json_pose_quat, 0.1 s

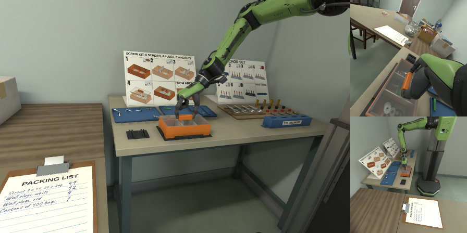R 347 -406 872, 4 9 -100, 100 1 4, 35, tips 14 13 124, 13 81 125, 6 45 63, -10 43 56. Base. Camera 661 248 1156, -35 -86 -37, -94 34 11
{"arm": {"position": [0.347, -0.406, 0.872], "rotation": [0.020, -0.701, -0.711, -0.046], "gripper": 0.035, "thumb": [0.014, 0.013, 0.124], "index": [0.013, 0.081, 0.125], "middle": [0.006, 0.045, 0.063], "ring": [-0.010, 0.043, 0.056]}, "base": [0.000, 0.000, 0.000]}

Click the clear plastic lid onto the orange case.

{"arm": {"position": [0.347, -0.405, 0.876], "rotation": [-0.002, -0.702, -0.712, -0.020], "gripper": 0.019, "thumb": [0.018, 0.050, 0.114], "index": [0.019, 0.042, 0.114], "middle": [0.006, 0.044, 0.064]}}
